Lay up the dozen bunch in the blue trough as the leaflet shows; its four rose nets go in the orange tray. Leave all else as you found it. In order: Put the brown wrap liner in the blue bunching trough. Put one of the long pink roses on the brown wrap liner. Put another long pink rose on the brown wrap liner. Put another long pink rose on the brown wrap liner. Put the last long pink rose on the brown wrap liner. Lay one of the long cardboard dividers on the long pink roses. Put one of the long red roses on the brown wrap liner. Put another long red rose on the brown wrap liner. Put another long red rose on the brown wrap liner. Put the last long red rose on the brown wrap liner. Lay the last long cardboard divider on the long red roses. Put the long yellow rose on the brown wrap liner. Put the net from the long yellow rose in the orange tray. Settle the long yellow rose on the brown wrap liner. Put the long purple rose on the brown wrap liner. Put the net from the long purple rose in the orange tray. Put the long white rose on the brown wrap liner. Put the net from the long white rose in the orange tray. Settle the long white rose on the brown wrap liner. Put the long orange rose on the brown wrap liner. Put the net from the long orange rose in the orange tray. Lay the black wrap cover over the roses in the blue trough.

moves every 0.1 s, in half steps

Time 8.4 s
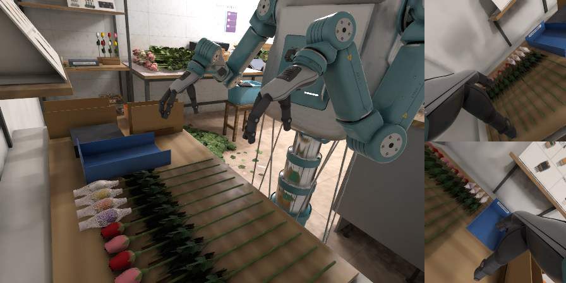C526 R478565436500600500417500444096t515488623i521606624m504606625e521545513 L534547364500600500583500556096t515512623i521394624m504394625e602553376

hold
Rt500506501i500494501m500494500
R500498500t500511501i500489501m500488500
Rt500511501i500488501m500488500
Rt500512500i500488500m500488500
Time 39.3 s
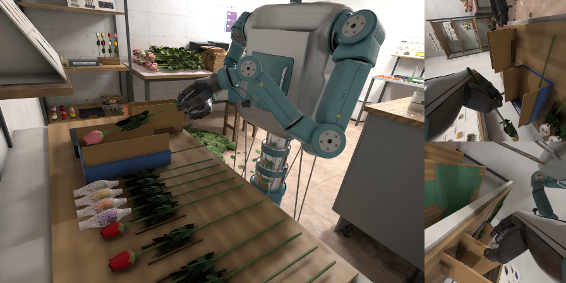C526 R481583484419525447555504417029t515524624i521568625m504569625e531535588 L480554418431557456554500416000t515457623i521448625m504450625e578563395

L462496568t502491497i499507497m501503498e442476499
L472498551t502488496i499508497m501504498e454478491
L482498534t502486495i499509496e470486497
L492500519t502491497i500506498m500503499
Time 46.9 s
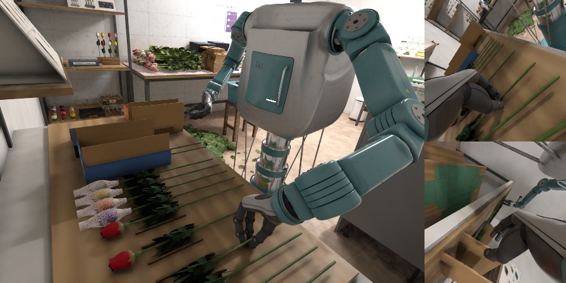C526 R481583484419525447555504417029t515524624i521568625m504569625e530535588 L528598337488599491558500418000t515462625i521447625m504446626e600539360

L501464502490500515500t502485494i499508496m501506497
L501442502485502523500t502481492i499510495m501508496
L499430502481502530500i499508496
L496430501480502532500i499508496
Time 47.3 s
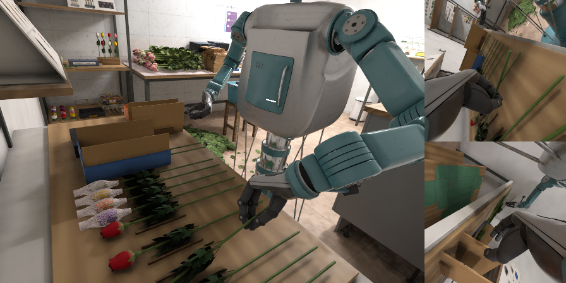C526 R481583484419525447555504417029t515524624i521568625m504569625e530535588 L527585337471593479557499418000t514455622i521448624m505450624e612536359

L493436498478502533500i499509496m500504498
L489442497478502533500
L489446497478500535500
L496450501478500535500
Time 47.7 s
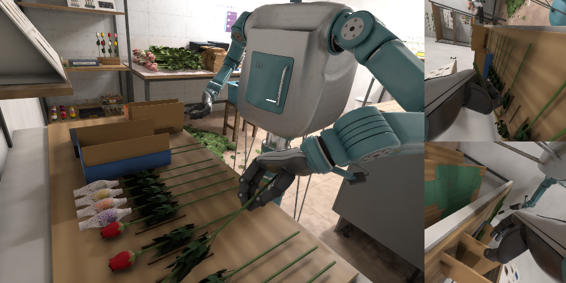C526 R481583484419525447555504417029t515524624i521568625m504569625e530535588 L524572336449578464557499418000t514455622i520448624m504450624e623533361

L501454510480502532500
L493460537482502527500
L478468566485500523500t502492498i500506498m500502499
L461476587491500515500t502497499i500503499m500500499
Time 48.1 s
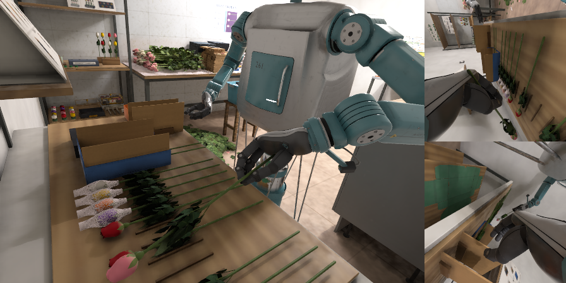C526 R481583484419525447555504417029t515524624i521568625m504569625e530535588 L521564345436563456557499418000t514456623i521448624m504450624e631533364

L449482596496502507500
L445484599i500504499m500501500
L448484601499502504500e449554518
L450482600499502504500e441564526
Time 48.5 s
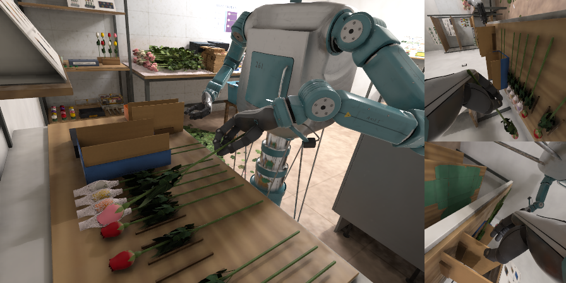C526 R481583484419525447555504417029t515524624i521568625m504569625e531535588 L509560367434560455556500417000t515457623i521448625m504449625e624540366

L449482598499502502500e432564530
L447482597499502502500e422558535
L445484597499502504500e418554542
L447486599499502504500e416550549
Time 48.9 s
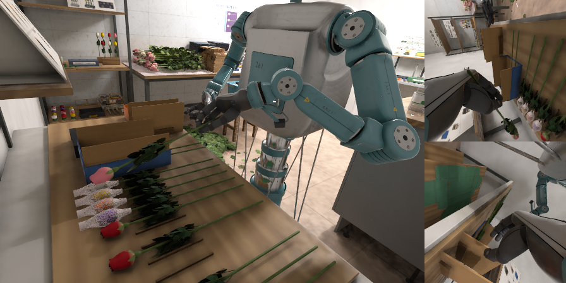C526 R481583484419525447555504417029t515524624i521568625m504569625e531535588 L497557387432558456555500416000t515457623i521448625m504450625e607553373

L452488600497502503500e417544555
L452488600497502503500e418538559
L451490598e419530563
L448492594e422522566
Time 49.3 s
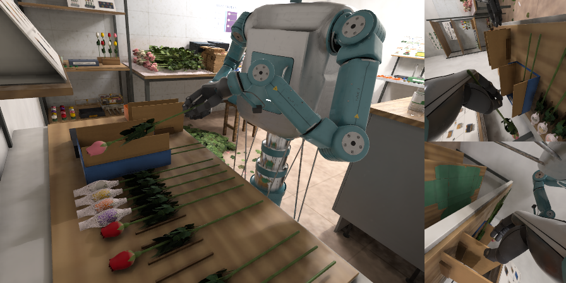C526 R481583484419525447555504417029t515524624i521568625m504569625e531535588 L486555408431557455554499416000t515457623i521448625m504450625e589562385

L446494593501502502500e426512563
L444496595t501494498i499504498e424496541
L446498595t501492498i499506498m500502499e420480519
L452498583t502490497i499507497m500503498e425472507
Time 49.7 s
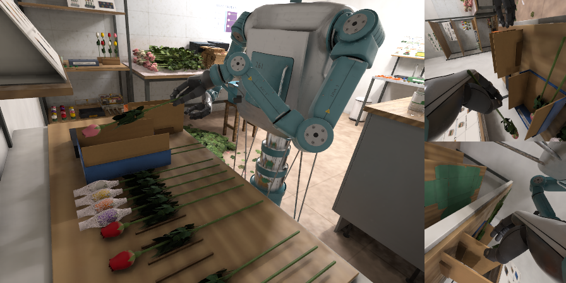C526 R481583484419525447555504417029t515524624i521568625m504569625e531535588 L474554428430556455554499416000t514456623i521448625m504450625e572561395

L461498570t502489496i499508497e440476516
L472498551t503487495i499509496m501504498
L480500532t503485493i499510495
L490500515t503488495i499509496
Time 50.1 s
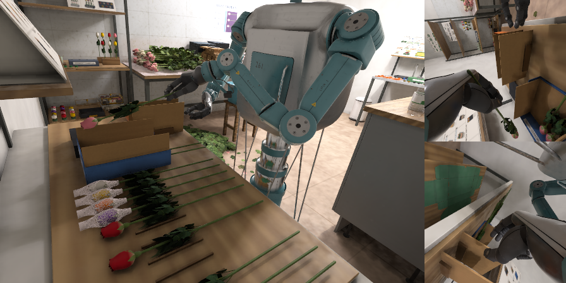C526 R481583484419525447555504417029t515524624i521568625m504569625e531535588 L468553437430556456554500416000t514455623i521448625m505449625e563558399

Lt502494498i500505498m500503499
L500500500t502496499i500504499m500502499
hold
L500504500
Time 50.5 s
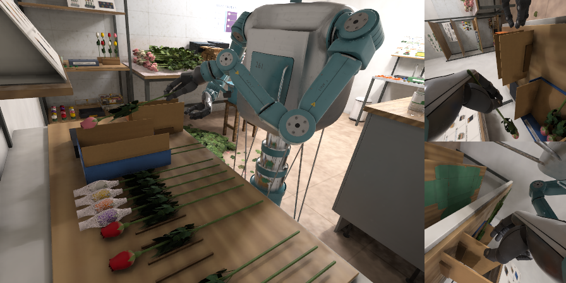C526 R481583484419525447555504417029t515524624i521568625m504569625e530535588 L468553438430556456553500415000t515456623i521448625m504450625e562558399

L501524496498504501500
L502548491498506501500i499505498
L502574493
L499590498
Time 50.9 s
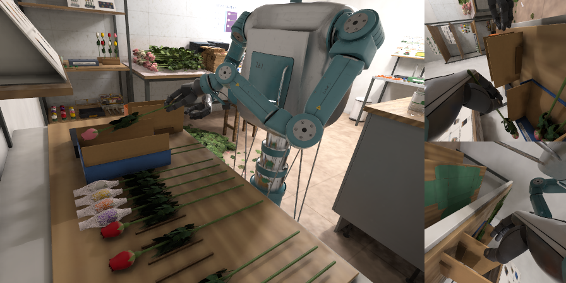C526 R481583484419525447555504417029t515524624i521568625m504569625e530535588 L468565436429556457551499414000t515457623i521448625m504450625e567560398

L498590499
L497580497
L499566498503500495500t501492497i500506498m500503499
L501554498507500488500t501494498i500505498m500502499
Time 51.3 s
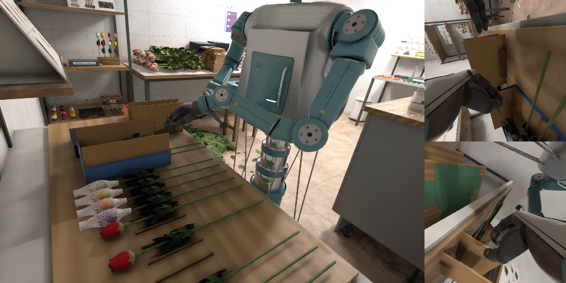C526 R481583484419525447555504417029t515524624i521568625m504569625e530535588 L468580436430557457551499414000t515457623i521448625m504450625e573563399

L504544499513500480500
L503538497517498471500
L503536497519498468500
L501536498519498468500t502494498i499505498m500502499
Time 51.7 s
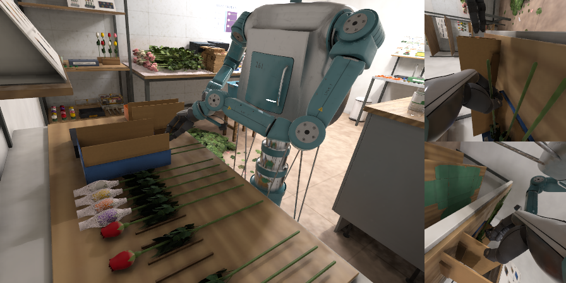C526 R481583484419525447555504417029t515524624i521568625m504569625e531535588 L469589436442574464552500415000t514456623i521448625m504450625e570561398

L501534498517498471500
L502528499514498476500
L501520498510498483500t502493498
L501514498508498490500
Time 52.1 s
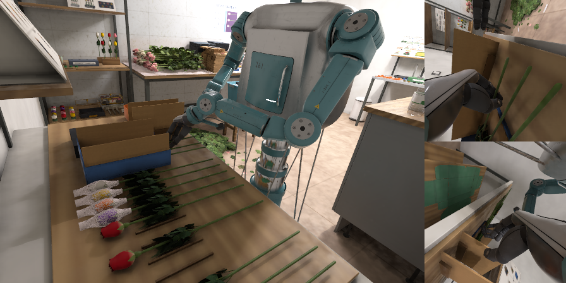C526 R481583484419525447555504417029t515524624i521568625m504569625e531535588 L470596436458586473554499416000t514456623i521448625m504450625e566559398

Lt501498499i500502499m500499500
L498502501501500498500t501506500i500495500m500492500
Lt501512501i500490500m500490500
Lt501512501m500490500
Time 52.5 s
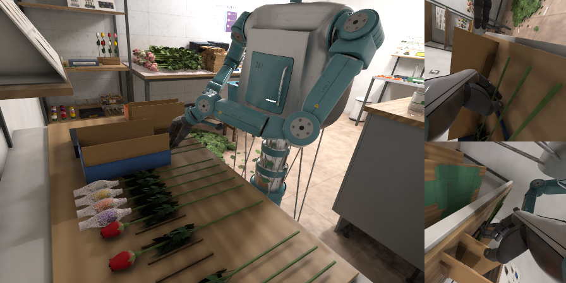C526 R481583484419525447555504417029t515524624i521568625m504569625e531535588 L470597436459587474554500416007t515464624i521441625m504442625e565559398

Lt500508501m500494501
hold
hold
hold
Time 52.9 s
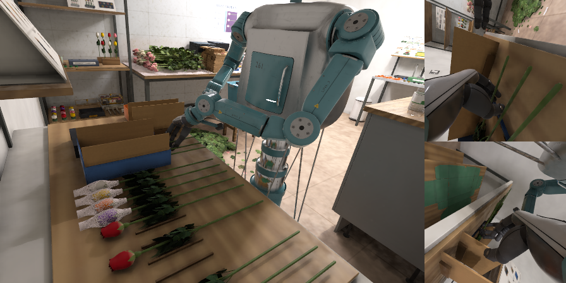C526 R481583484419525447555504417029t515524624i521568625m504569625e530535588 L470597436459587474554500416016t515469624i521438625m504438625e565559398

L500476500
L501452498
L514442476499500498500
L530446449498500494500
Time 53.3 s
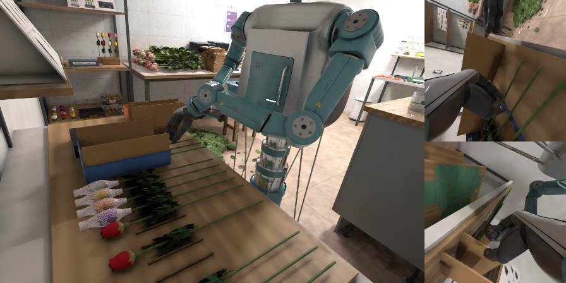C526 R481583484419525447555504417029t515524624i521568625m504569625e530535588 L472588433460588473554499416016t515469624i521438625m504438625e565557395

L540464425500498492500
L547486411499498490500
L552498406499498488500
L554500405499500488500m500499500e552486445
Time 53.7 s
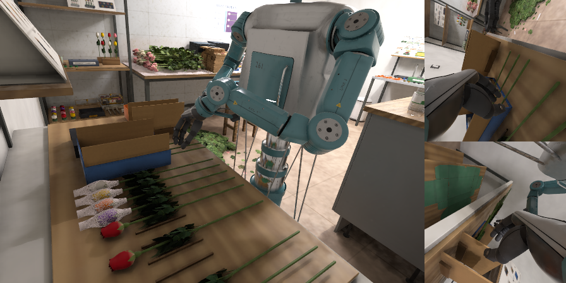C526 R481583484419525447555504417029t515524624i521568625m504569625e530535588 L481584417466590473554495416016t515469624i521438625m504438625e573554382

L554498407499498490500
L555496409499498490500
L554498407499498490500
L554500405499498490500
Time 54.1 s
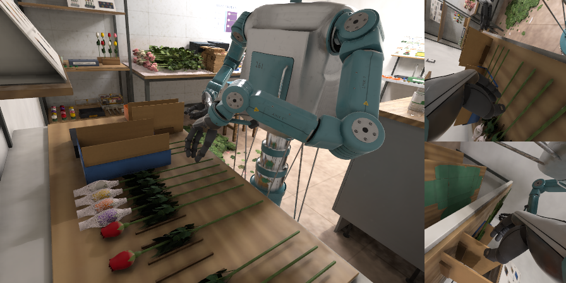C526 R481583484419525447555504417029t515524624i521568625m504569625e530535588 L494584397473592472555491417017t515469624i521438625m504437625e585550371

L554500405499498488500
L554502407499500488500i500499500
L554502405499500490500
L554500405499498490500
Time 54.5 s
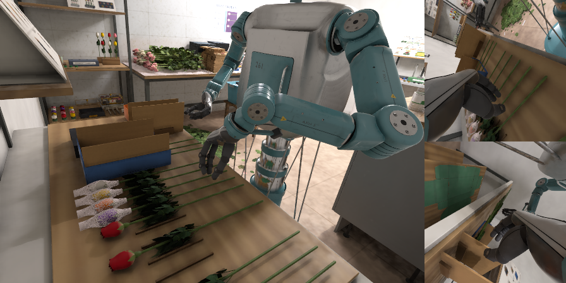C526 R481583484419525447555504417029t515524624i521568625m504569625e530535588 L507584374481594472554486417017t515469624i521437625m504437625e596543363

L552498408499498488500
L551498412499498488500
L551496412499498490500
L553498410499498490500
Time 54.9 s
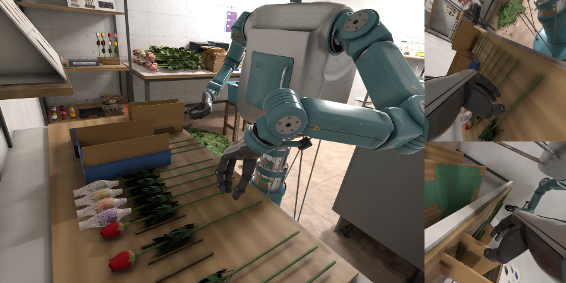C526 R481583484419525447555504417029t515524624i521568625m504569625e530535588 L519583355488595472554482418018t515469624i521437625m504437625e604536358

L552498408499498490500
L552496408499498490500t500501500
L554496407499498488500
L557498409497498488500
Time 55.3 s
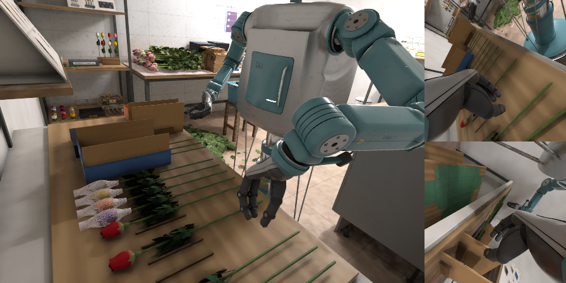C526 R481583484419525447555504417029t515524624i521568625m504569625e530535588 L531583336496596471553478418018t515470624i521437625m504437625e608531355

L555500409497498490500
L552504414499498490500
L542514425500500492500
L534528439498500494500
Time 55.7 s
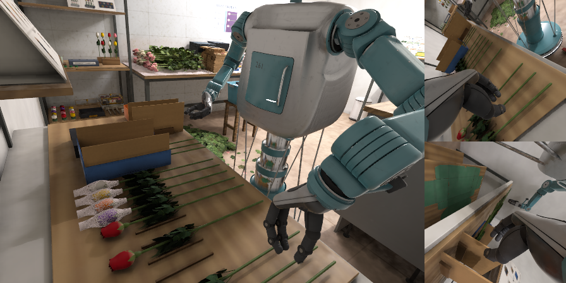C526 R481583484419525447555504417029t515524624i521568625m504569625e530535588 L542585319502596472552475419018t515470624i521437625m504437625e606528354

L522530459
L513522478
L506512490
hold
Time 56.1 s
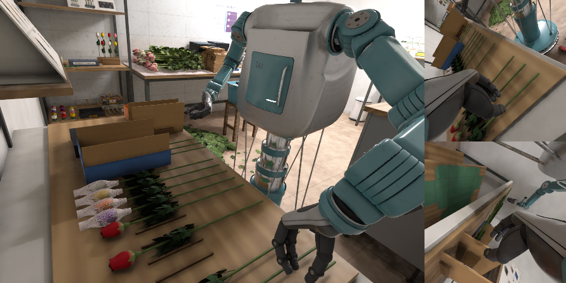C526 R481583484419525447555504417029t515524624i521568625m504569625e530535588 L545589314503596471553474419018t515470624i521437625m504437625e604528354

hold
hold
hold
L501514496
L501528489t500499500i500501500m500501500
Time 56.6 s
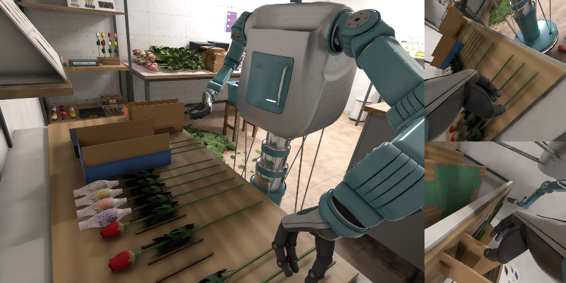C526 R481583484419525447555504417029t515524624i521568625m504569625e530535588 L545591314503596471552474419018t515470624i521437625m504437625e603529354

L501536487
L500536485t500498500i500502500
L501528487t500496499m500502499
L500520492t500498500m500503500
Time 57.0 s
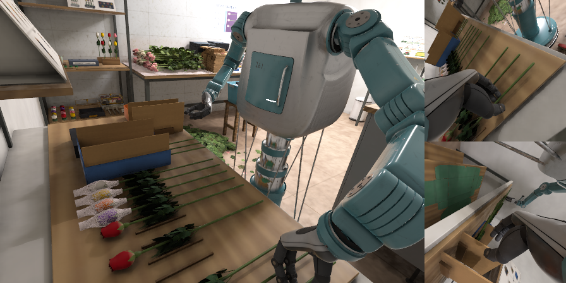C526 R481583484419525447555504417029t515524624i521568625m504569625e530535588 L545597311503596471553474419015t515468624i521438625m504438625e598530355

Lt500496500i500504500m500505500
L499504498t500497500
L499506498t500496500i500503501m500505500
Lt500496500i500503501m500505500
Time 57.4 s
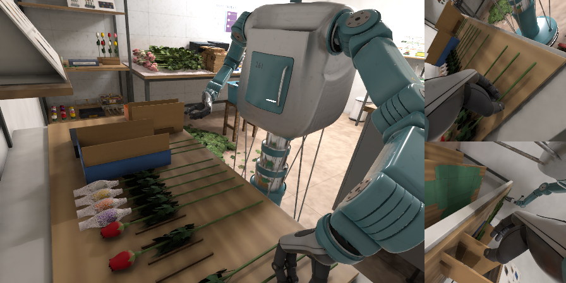C526 R481583484419525447555504417029t515524624i521568625m504569625e531535588 L545598311502596471552474419005t515464624i521444625m504444625e597531355

Lt500496500i500503501m500505500
Lt500498500i500505500m500503500
Lt500496499i500502499m500502499
Lt501488495i500505497m500504497
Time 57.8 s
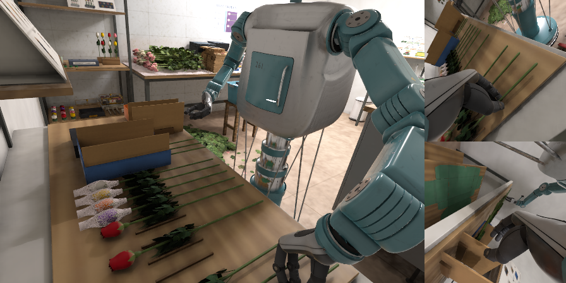C526 R481583484419525447555504417029t515524624i521568625m504569625e530535588 L545598311503596471552474419001t515463625i521448625m504446626e597531355

Lt502481492i499508495m500506496
Lt502481492i499509495
L502498499t501489496i499506497m500504498
L502484499496504507500t501496499i500504499m501500500
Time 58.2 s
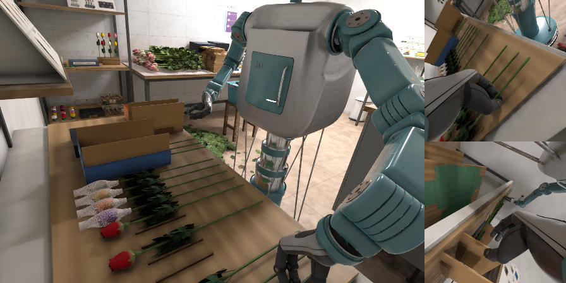C526 R481583484419525447555504417029t515524624i521568625m504569625e530535588 L545598311502595470552474419000t515456622i521448624m504450623e597531355

L502466499491508515500t501505502i500498501m500499502
L502446501487512522500t501501502i500501501m500500502
L500434500484516527500i500502501
L498434499485518529500t500499501m500499500
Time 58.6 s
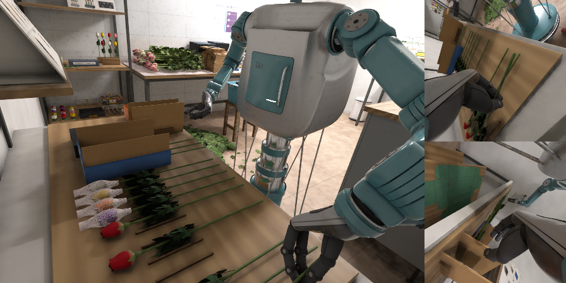C526 R481583484419525447555504417029t515524624i521568625m504569625e530535588 L545586310483591461549473417000t515459624i521447626m504449625e610528355

L495440497483516531500t501493498i500505498m500503499
L493446496484514533500t502485494i499510495m500505497
L491450496484514533500t503480492i499513494m501507497
L493452498486512535500t502485494i499510496
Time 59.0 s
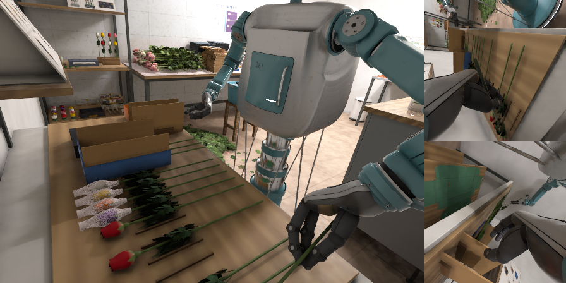C526 R481583484419525447555504417029t515524624i521568625m504569625e530535588 L542576309462580454546474415000t514456624i521449625m504451624e621525356

L499452502489508536500t502488495i499509496m501504498
L501456518493502537500t502491496i499507497m500503498e560478515
L496462538499498535500t501494498i499505498m500503499e561478519
L478472566503496526500t501493497i499506498m500502499e546484517
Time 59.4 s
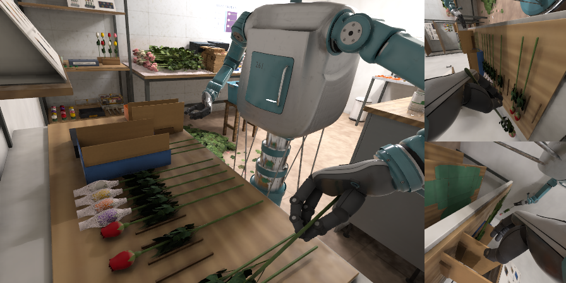C526 R481583484419525447555504417029t515524624i521568625m504569625e530535588 L541566313442565451550482416000t515456624i521448625m504451625e633520359

L458482585504498514500t502490496i499507497e527486509
L448486594504500507500t501493498i499506498m500503499e511488501
L448488594503500505500t502491497i499507497e501486496
L450492594503498505500t502489496i499508497m500505498e494484491
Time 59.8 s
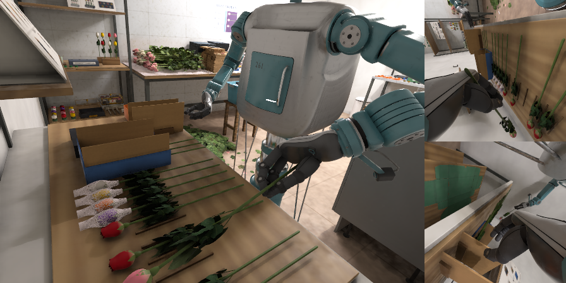C526 R481583484419525447555504417029t515524624i521568625m504569625e530535588 L530562332438561451553487416000t515457624i521448625m504451625e636517359

L450494594t502487495i499509496e485500491
L448494594503500505500t502485494i499510496m500505497
L448494594t502487495i500509496m500504498
L447494597503500505500t502493498i500505498m500502499
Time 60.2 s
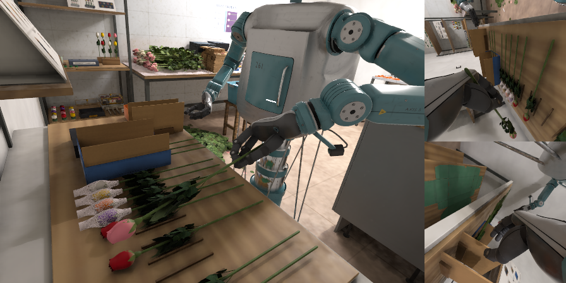C526 R481583484419525447555504417029t515524624i521568625m504569625e531535588 L518561354436560452554490416000t514456624i521449625m504452625e632521358

L447492597502500506500
L444488595502498506500
L444484593503498505500m501503499
L444484595503498505500e421584539
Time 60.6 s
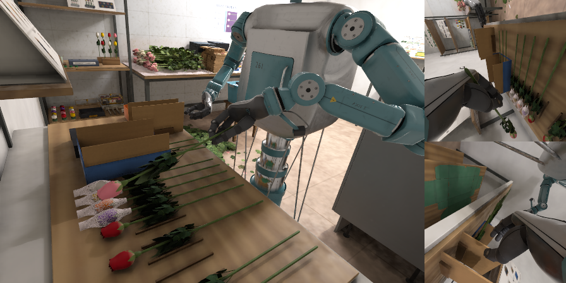C526 R481583484419525447555504417029t515524624i521568625m504569625e531535588 L507558372435559452555494417000t515457624i521448625m504451625e619539363

L446488595e417578547
L446488595501500504500e414568550
L446488593503500505500e413558554
L448488594503498505500
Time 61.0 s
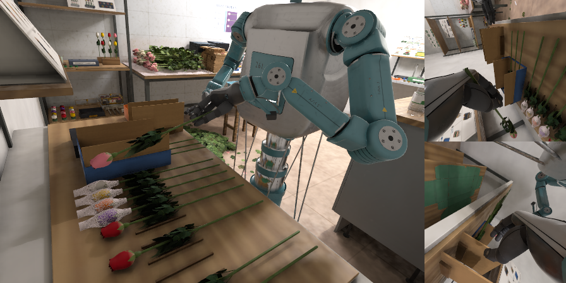C526 R481583484419525447555504417029t515524624i521568625m504569625e531535588 L494555395433557453556498417000t515457624i521448625m505452625e600554373

L449490596
L449492596501500504500
L447494597
L445498597
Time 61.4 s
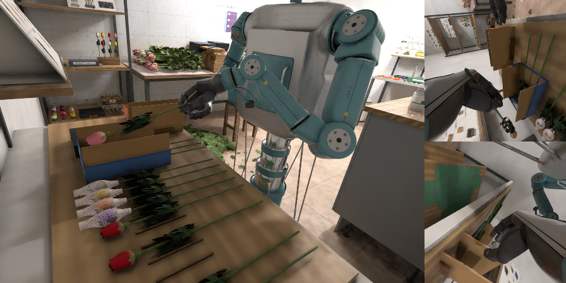C526 R481583484419525447555504417029t515524624i521568625m504569625e531535588 L483554412432556453557499418000t515457624i521448625m505452625e582561387

L445502599t501491497i500506498e424500557
L445502597t501489496i499508497m500504498e429494554
L448500594t502488495i499509496e435494560
L456498584t502486494i499510496m500505497
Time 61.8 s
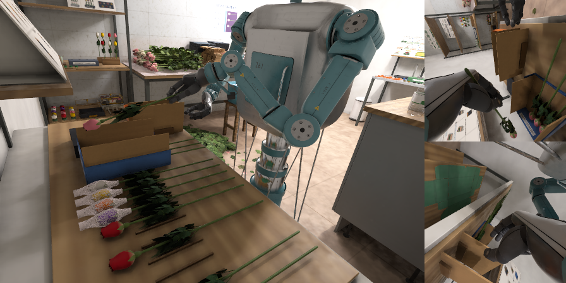C526 R481583484419525447555504417029t515524624i521568625m504569625e531535588 L471554433432556453557499418000t515456624i521449625m504452625e566560400

L463498570t502484493i499511495e455486541
L472498549t503483493i499512495m501506497e462480512
L481500530e470478496
L490500515t502486494i498510495m500505497e485486491
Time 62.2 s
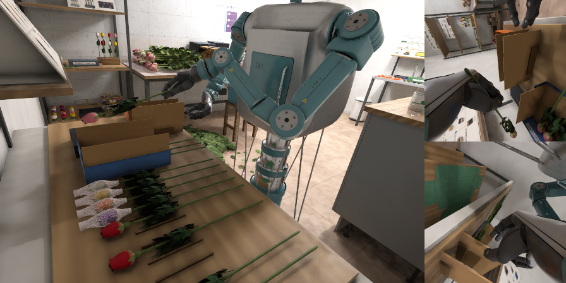C526 R481583484419525447555504417029t515524624i521568625m504569625e531535588 L465554444432556452557499418000t515456623i522449625m505452625e557557405

Li498510496
hold
Lt503485494i499511495
L499504498500502500500
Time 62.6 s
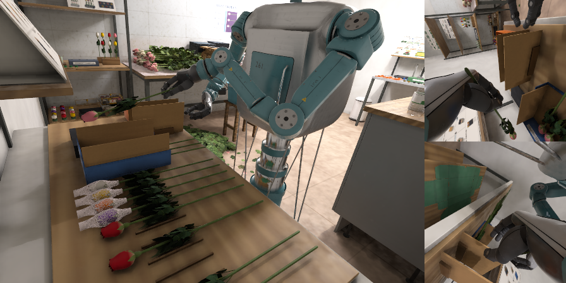C526 R481583484419525447555504417029t515524624i521568625m504569625e531535588 L464554445432556453556499417000t514455623i521449625m503452625e557556404

L497520495502506499500t503484493i498511495m501505497
L495540489504510499500i499512495
L496568491502508499500i499512495
L495590495m501506497
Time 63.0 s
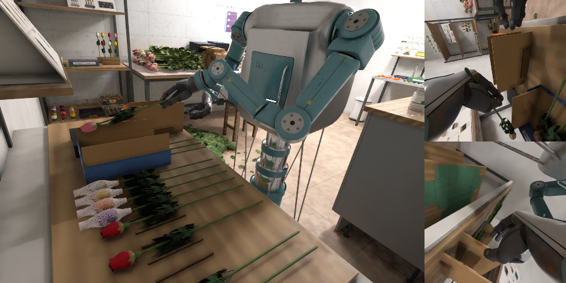C526 R481583484419525447555504417029t515524624i521568625m504569625e530535588 L463565443430557457552500415000t514455623i522449625m504452625e561557402

L496594499t503484493
L498584499
L499570496503500495500
L499556496508500490500
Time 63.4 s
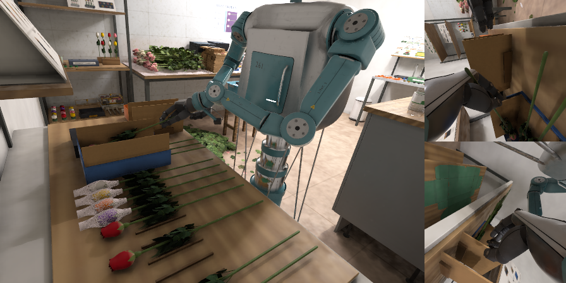C526 R481583484419525447555504417029t515524624i521568625m504569625e530535588 L463580443431559458552500415000t514455623i522449625m504452625e566561403

L501546498511500480500
L503540497516500473500
L503538497519498468500t503486495i498510496m501503498
L503536497519498468500t502488495i498509496m501502498
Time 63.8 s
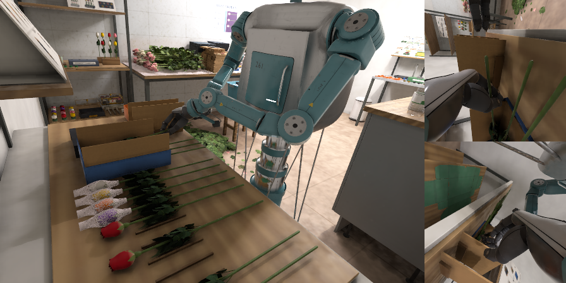C526 R481583484419525447555504417029t515524624i521568625m504569625e531535588 L464591443445576466553500415000t514455623i522449625m504452625e563559402

L503532497517500471500t501494498i499505498m501500499
L501526496515500477500t501495498
L501520496510498483500t502493498i499507498
L499512498507498488500t501494498i499506498
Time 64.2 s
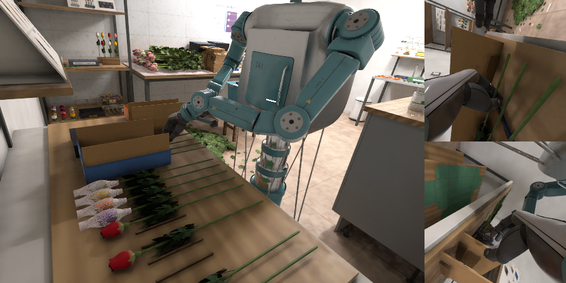C526 R481583484419525447555504417029t515524624i521568625m504569625e531535588 L465597442458587473554500416000t515456624i522448626m505451625e560557401

L498506501t501498499i499502499m500498500
Lt501507500i500495499m499491500
Lt500512501i500487501m499488501
Lt500512501i500491500
